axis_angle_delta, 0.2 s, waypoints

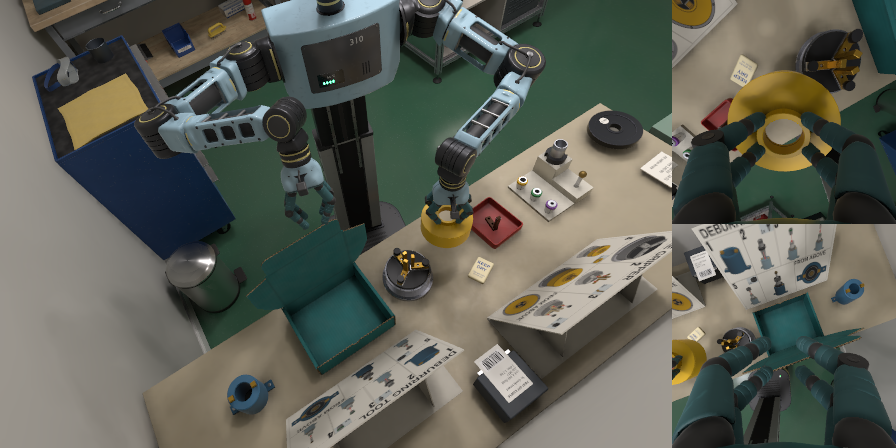R 491 -190 424, 39 -3 -92, -7 -100 0, 25, tips 18 -21 131, 19 21 131, -19 20 131, -19 -20 131. L 475 141 227, 1 0 -100, -33 -94 0, 34, tips 20 24 129, 19 -26 131, -19 -28 131, -19 27 131. Base. Camera 997 -176 1138, -55 3 -84, 27 95 -15

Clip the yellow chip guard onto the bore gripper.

right position: 0.1 -0.1 0.0; rotation: 0.99 -0.07 0.12 0.1; gripper: 2.5; index: 0.0 -0.1 0.0; middle: 0.0 0.0 0.0; ring: 0.0 0.0 0.0
left position: 2.1 -6.3 0.6; rotation: 0.02 0.04 -1.00 7.8; gripper: 2.0; thumb: -0.1 -3.6 -1.9; index: 0.0 5.3 -3.9; middle: 0.0 5.5 -3.9; ring: 0.0 -5.4 -3.8
base: 0.0 0.0 0.0
